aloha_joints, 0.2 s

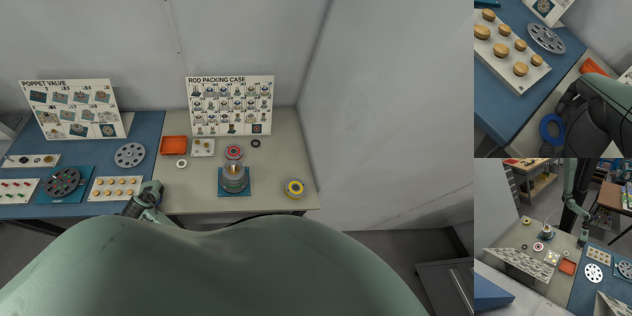R joints -90 6 92 -26 -71 46, 152 525 4, 0 0 -100, 69 72 0, 34, tips 20 19 134, 21 93 136, 8 53 89, -13 48 80. Torso joints 762. Base. Head 34 58. Camera 87 39 878, 44 30 -85, 56 -83 0
[-1.568, 0.103, 1.600, -0.456, -1.237, 0.809, 0.30, 0.020, 0.019, 0.134, 0.021, 0.093, 0.136, 0.008, 0.053, 0.089, -0.013, 0.048, 0.080, 0.762, 0.000, 0.000, 0.000, 0.598, 1.010]

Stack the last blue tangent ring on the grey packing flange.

[-1.567, 0.103, 1.586, -0.456, -1.226, 0.814, 0.30, 0.020, 0.019, 0.134, 0.020, 0.093, 0.136, 0.008, 0.053, 0.089, -0.013, 0.049, 0.080, 0.762, 0.000, 0.000, 0.000, 0.596, 1.010]
